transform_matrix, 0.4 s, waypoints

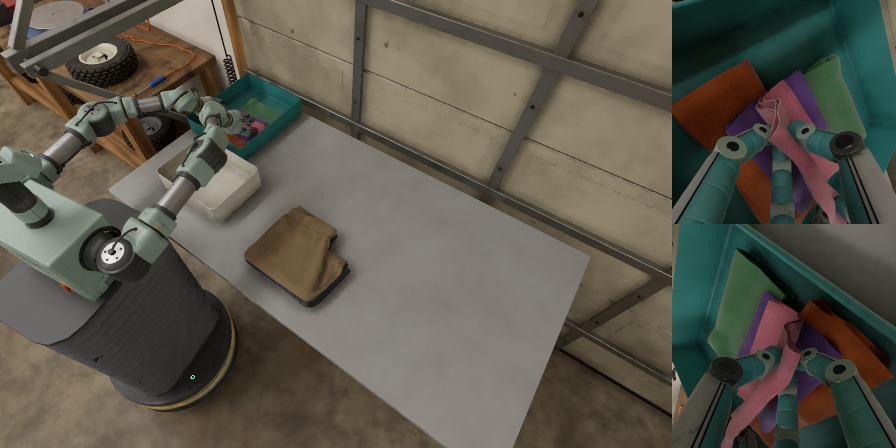R 782 -51 894, 66 1 -75, -75 15 -65, 1, tips 0 -10 148, 6 6 147, -3 7 147. L 800 78 899, 66 -10 -75, 74 -11 67, 1, tips 0 13 148, 5 -5 148, -3 -4 147. Base. Camera -130 -917 1959, 50 25 -83, 44 -90 0
right matrix: -0.105 -0.746 0.658 0.782 -0.989 0.148 0.010 -0.051 -0.105 -0.650 -0.753 0.894; gripper: 0.001; thumb: 0.000 -0.010 0.148; index: 0.006 0.006 0.147; middle: -0.003 0.007 0.147
left matrix: 0.142 0.739 0.659 0.800 0.990 -0.105 -0.096 0.078 -0.001 0.665 -0.746 0.899; gripper: 0.001; thumb: 0.000 0.013 0.148; index: 0.005 -0.005 0.148; middle: -0.003 -0.004 0.147
base: 0.000 0.000 0.000

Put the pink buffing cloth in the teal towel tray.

right matrix: -0.092 -0.774 0.626 0.777 -0.991 0.135 0.021 -0.051 -0.101 -0.618 -0.780 0.885; gripper: 0.000; thumb: 0.000 0.004 0.142; index: -0.005 -0.002 0.140; middle: 0.008 -0.004 0.139
left matrix: 0.128 0.774 0.620 0.793 0.992 -0.100 -0.080 0.081 0.000 0.625 -0.781 0.887; gripper: 0.000; thumb: 0.000 -0.001 0.142; index: -0.008 0.005 0.139; middle: 0.008 0.005 0.139
